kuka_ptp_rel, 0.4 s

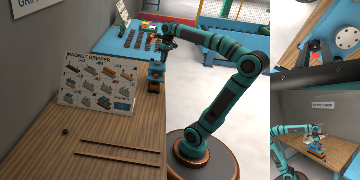R joints 51 -19 112 0 88 -4, 312 -306 166, 0 0 -100, 73 68 0, 24. Base. Camera 623 1075 745, -9 -85 -52, -99 4 11

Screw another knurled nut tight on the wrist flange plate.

PTP_REL {A1 0.05, A2 0.04, A3 -0.01, A4 -0.01, A5 -0.07, A6 37.88}
GRIP(0.2)
